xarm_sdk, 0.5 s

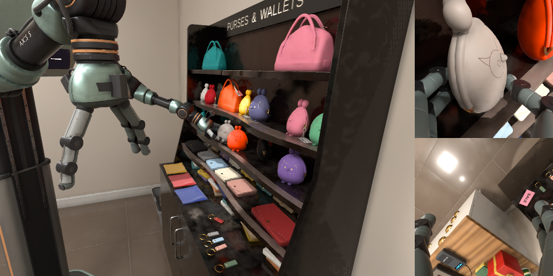R 658 -232 490, 1 2 -100, 2 100 2, 126, tips 0 -73 146, 12 73 147, -12 73 147. L 557 573 309, 83 19 -53, 11 -98 -17, 49, tips 0 34 145, 12 -36 146, -12 -29 146. Camera 945 -489 630, -40 88 -28, 91 42 1
right.set_servo_cartesian([658.0, -231.6, 490.2, 179.1, 0.3, 178.8])
right.set_gripper_position(850)
right.move_thumb(0.0, -73.0, 146.1)
right.move_index(11.5, 72.6, 147.1)
right.move_middle(-11.5, 72.6, 147.1)
left.set_servo_cartesian([557.0, 573.1, 309.3, -161.9, -56.1, -8.7])
left.set_gripper_position(329)
left.move_thumb(0.0, 33.7, 145.2)
left.move_index(11.5, -35.9, 146.1)
left.move_middle(-11.5, -28.5, 146.3)

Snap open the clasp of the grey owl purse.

right.set_servo_cartesian([661.8, -181.4, 488.7, 169.7, -1.2, 164.0])
right.set_gripper_position(783)
right.move_thumb(0.0, -68.5, 145.4)
right.move_index(11.5, 65.9, 146.4)
right.move_middle(-11.5, 65.9, 146.4)
left.set_servo_cartesian([495.0, 503.7, 321.7, -163.1, -54.6, -8.7])
left.set_gripper_position(231)
left.move_thumb(0.0, 10.8, 138.6)
left.move_index(11.5, -18.5, 143.1)
left.move_middle(-11.5, -12.6, 142.3)
